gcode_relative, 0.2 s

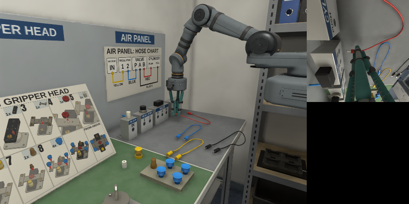R 603 65 52, 0 0 -100, -55 -83 0, 17. Base. Camera -39 896 394, 68 -69 -26, -71 -70 0

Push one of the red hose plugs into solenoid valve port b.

G91 G1 X7.9 Y0.8 Z-0.1 A0.0 B0.0 C1.5 S0.0
